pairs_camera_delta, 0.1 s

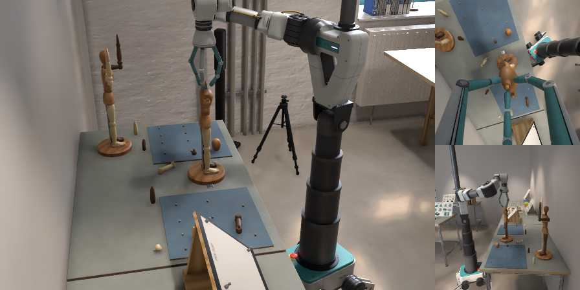R -45 -221 1847, 1 88 47, 78 29 -56, 33, tips 0 -23 199, 20 11 199, -20 12 199. Base. Camera 1050, 0 -88 -47

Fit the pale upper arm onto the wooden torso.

position x=-1 y=-6 z=-3 grip=-1 thumb thumb_x=+0 thumb_y=+0 thumb_z=+0 index index_x=+0 index_y=+0 index_z=+0 middle middle_x=-1 middle_y=+0 middle_z=-1 | base forward=+0 left=+0 turn_left=+0.0
